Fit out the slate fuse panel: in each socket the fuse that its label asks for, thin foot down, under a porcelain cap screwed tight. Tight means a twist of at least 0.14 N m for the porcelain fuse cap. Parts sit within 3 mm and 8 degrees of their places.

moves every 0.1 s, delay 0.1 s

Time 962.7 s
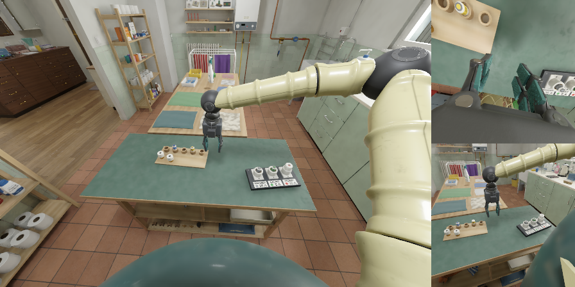C543 R494623374500600500600500493052e605530338

R469503505501482500500e474507513
R470503505501482501500e475507512
R470502505500482500500e474509512
R470502505500482500500e474509511
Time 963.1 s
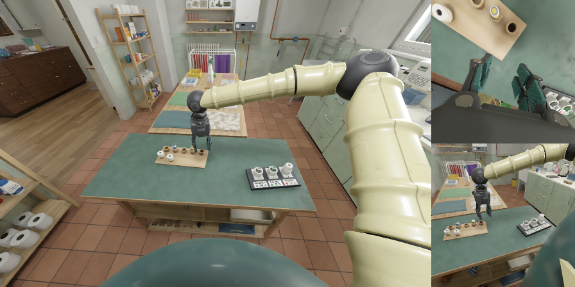C543 R480624376500600500598500522052e593533344

R469504504500482501500e474509510
R469504504500482501500e474509510
R469504505501482500500e472510510
R469504505501482500500e472511509
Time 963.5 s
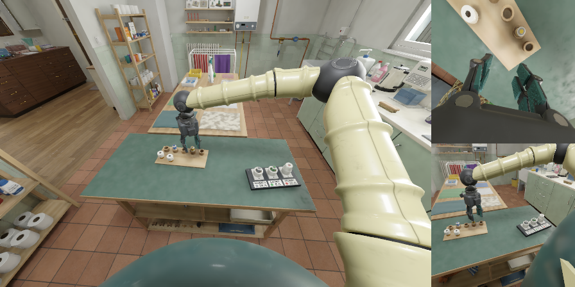C543 R467625379500600499588500548052e581538349

R469505504500482500500e471511508
R469506503500482500500e472510507
R469507503501482501500e472510506
R469507503501482501500e472513506
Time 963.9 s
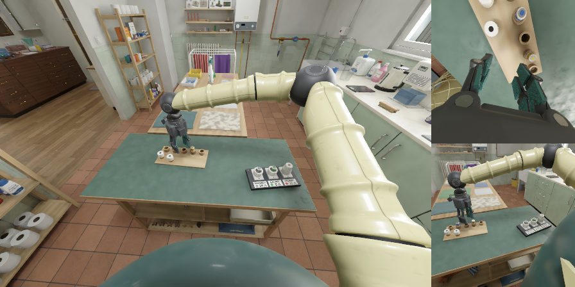C543 R453628380501600499571500570052e568542353

R469510504500482500500e472514505
R469513504500483500500e469516505
R472518503501484501500
R477521502501487501500
